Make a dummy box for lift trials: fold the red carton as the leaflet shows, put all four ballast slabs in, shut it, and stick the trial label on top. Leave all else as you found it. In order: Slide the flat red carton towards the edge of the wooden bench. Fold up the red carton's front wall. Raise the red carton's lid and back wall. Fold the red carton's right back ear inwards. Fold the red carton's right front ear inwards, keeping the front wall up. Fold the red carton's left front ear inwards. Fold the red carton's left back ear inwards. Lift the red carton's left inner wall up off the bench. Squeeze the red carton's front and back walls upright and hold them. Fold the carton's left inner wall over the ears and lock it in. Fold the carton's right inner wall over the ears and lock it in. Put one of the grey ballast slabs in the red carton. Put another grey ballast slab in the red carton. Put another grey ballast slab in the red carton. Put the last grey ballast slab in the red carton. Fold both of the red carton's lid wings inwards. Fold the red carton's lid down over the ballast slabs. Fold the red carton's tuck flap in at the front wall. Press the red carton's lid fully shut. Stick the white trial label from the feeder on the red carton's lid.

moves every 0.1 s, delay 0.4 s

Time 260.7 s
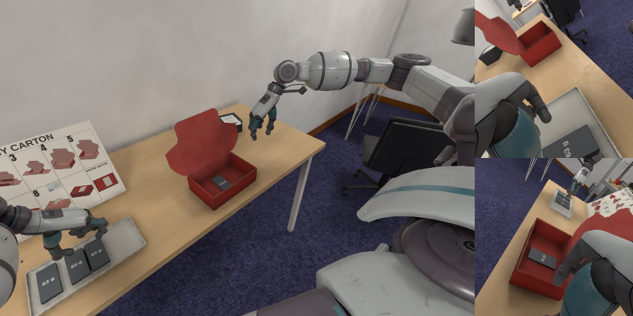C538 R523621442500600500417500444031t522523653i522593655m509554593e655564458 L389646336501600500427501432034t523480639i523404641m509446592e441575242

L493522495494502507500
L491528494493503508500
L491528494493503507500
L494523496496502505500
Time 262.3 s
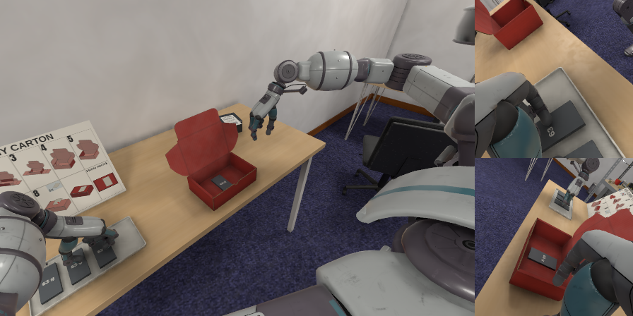C538 R523621442500600500417500444031t522523653i522593655m509554593e655564458 L390659337489599490424485437032t523480639i524409639m509446592e441578245

L513494513508500491500
L511496510506500493500i501504499
Li501507498
L501499500501500499500
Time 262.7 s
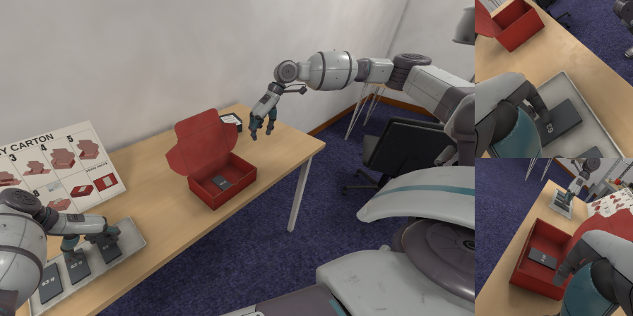C538 R523621442500600500417500444031t522523653i522593655m509554593e655564458 L391658338490599491424487437037t523480639i522399643m509446592e441577246

L500500500
hold
Li500501500
hold
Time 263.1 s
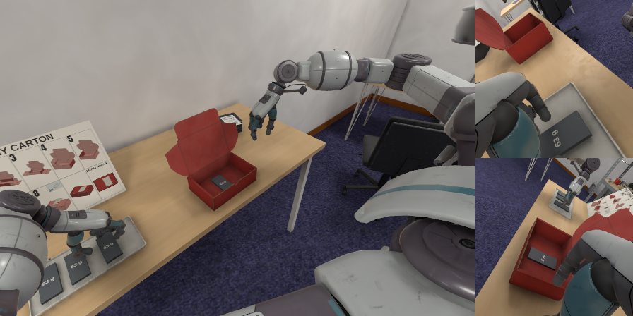C538 R523621442500600500417500444031t522523653i522593655m509554593e655564458 L395657341498600498423497436035t523480639i523402641m509446592e441578246

L502503502499498501500
L505508505499496501500
L506511506499496501500
L503512503
L501510501500499500500
